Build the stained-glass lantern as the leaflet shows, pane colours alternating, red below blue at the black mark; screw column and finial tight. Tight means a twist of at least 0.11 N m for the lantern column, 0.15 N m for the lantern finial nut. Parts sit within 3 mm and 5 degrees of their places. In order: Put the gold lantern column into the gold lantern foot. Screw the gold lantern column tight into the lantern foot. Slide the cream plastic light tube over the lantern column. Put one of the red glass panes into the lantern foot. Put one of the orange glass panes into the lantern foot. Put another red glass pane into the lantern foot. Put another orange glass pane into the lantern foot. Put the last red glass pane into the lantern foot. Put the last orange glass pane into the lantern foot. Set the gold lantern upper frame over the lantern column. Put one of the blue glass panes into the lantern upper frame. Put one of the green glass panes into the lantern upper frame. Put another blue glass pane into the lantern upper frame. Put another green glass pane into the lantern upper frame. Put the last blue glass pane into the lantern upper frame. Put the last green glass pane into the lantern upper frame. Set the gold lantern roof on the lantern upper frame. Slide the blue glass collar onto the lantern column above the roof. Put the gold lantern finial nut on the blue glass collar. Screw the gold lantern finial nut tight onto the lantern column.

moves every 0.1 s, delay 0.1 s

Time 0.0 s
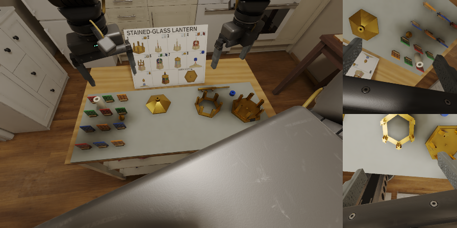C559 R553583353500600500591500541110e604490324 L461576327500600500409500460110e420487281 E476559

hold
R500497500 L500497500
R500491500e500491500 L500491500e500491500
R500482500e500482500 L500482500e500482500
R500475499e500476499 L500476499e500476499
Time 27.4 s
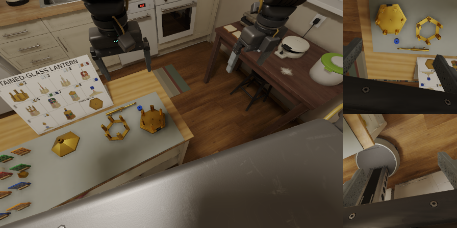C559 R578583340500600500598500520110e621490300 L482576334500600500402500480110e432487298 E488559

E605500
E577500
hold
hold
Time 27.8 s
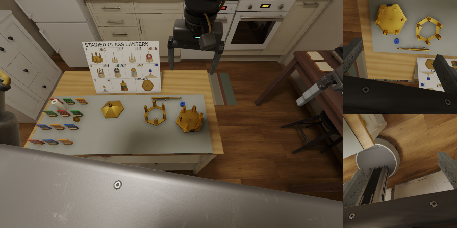C559 R614583299500600500598500478110e638490246 L525576334500600500403500522110e464487321 E513559

hold
hold
hold
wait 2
L497506506501497500460
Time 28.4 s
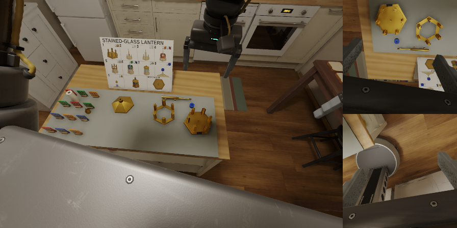C559 R617583295500600500597500474110e638490240 L529576333500600500403500526110e468487323 E515559

L493513514501493499460
L489525522502488498460
L486534527503483498460
L485541530505479497460
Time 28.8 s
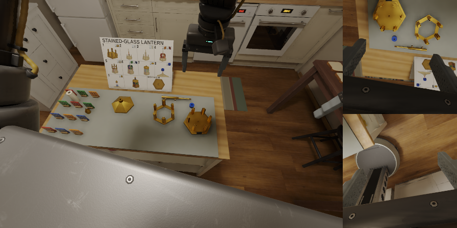C559 R617583295500600500597500474110e638490241 L526583339501600502401501514084e465493329 E515559

L485543531506476497460
L486544529506474498463
L486545528507472499500
L486546528508470499500
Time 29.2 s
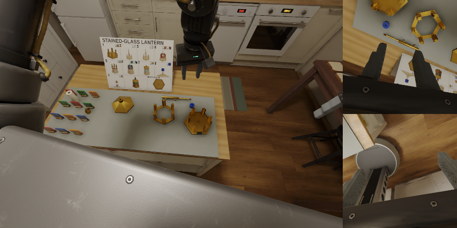C559 R617583295500600500597500474110e638490240 L520601351502599510402504479027e463506338 E515559

L485546529508469499500
L484545529508469500500
L484545528508469501500
L485546526507469502500
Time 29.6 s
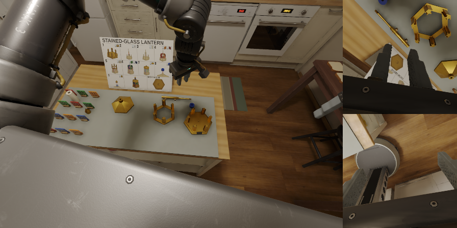C559 R617583295500600500597500474110e638490240 L514620363495598520420509440026e466521343 E515559

L485547525507469503500
L485547525507470504500
L485547525507471505500
L486547524506473504500
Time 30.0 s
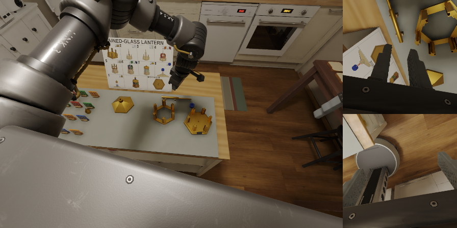C559 R617583295500600500597500474110e638490240 L507639374481595524453513413026e474540345 E515559

L486546522505476504500
L487543519504480504500e521556490
L490539515503483503500e522553486
L494530510502488502500e519542484
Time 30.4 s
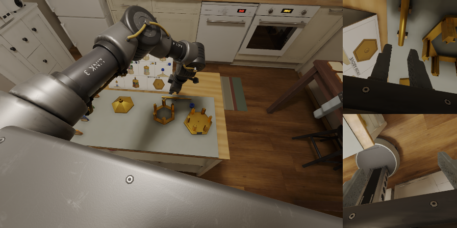C559 R617583295500600500597500474110e638490240 L502658383468592521482516403026e483562340 E515559

L498518506501494501500
L500508502501497501500
L500502500501499500500
hold
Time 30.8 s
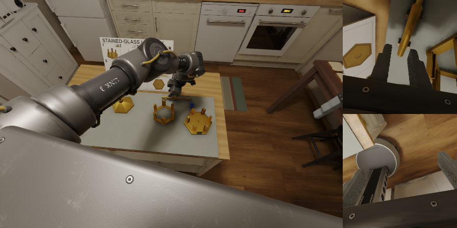C559 R617584295500600500597500474110e638490241 L500665385464591519491517402026e487570337 E515559

hold
hold
L501509500
L501517499500501500500
